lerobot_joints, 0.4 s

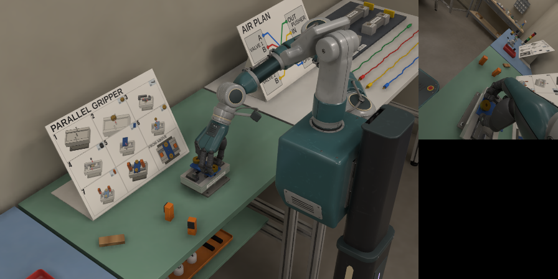R joints 107 46 -120 119 114 -37 -37, 407 -23 77, 1 -1 -100, -5 100 -1, 34, tips 15 22 124, 24 71 125, 7 72 126, -10 40 66, -21 39 60. Torso joints 624. Base. Camera -443 1046 1162, 51 -63 -59, -78 -63 0
{"j1.pos": 106.8, "j2.pos": 45.8, "j3.pos": -119.8, "j4.pos": 119.2, "j5.pos": 113.7, "j6.pos": -36.7, "j7.pos": -36.8, "grip.pos": 35, "thumb_x.pos": 14.6, "thumb_y.pos": 22.4, "thumb_z.pos": 124.2, "index_x.pos": 23.6, "index_y.pos": 70.6, "index_z.pos": 125.0, "middle_x.pos": 6.8, "middle_y.pos": 71.8, "middle_z.pos": 125.5, "ring_x.pos": -9.7, "ring_y.pos": 39.9, "ring_z.pos": 65.9, "little_x.pos": -21.5, "little_y.pos": 39.0, "little_z.pos": 59.7, "t1.pos": 624.2, "forward.pos": 0.0, "left.pos": 0.0, "turn_left.pos": 0.0}

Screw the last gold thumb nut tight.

{"j1.pos": 96.8, "j2.pos": 37.1, "j3.pos": -107.8, "j4.pos": 103.7, "j5.pos": 129.8, "j6.pos": -66.7, "j7.pos": -84.0, "grip.pos": 36, "thumb_x.pos": 14.7, "thumb_y.pos": 22.5, "thumb_z.pos": 124.2, "index_x.pos": 23.6, "index_y.pos": 70.7, "index_z.pos": 124.9, "middle_x.pos": 6.7, "middle_y.pos": 72.0, "middle_z.pos": 124.9, "ring_x.pos": -9.7, "ring_y.pos": 39.9, "ring_z.pos": 65.9, "little_x.pos": -21.6, "little_y.pos": 38.9, "little_z.pos": 59.4, "t1.pos": 625.6, "forward.pos": -0.1, "left.pos": -0.1, "turn_left.pos": 0.0}
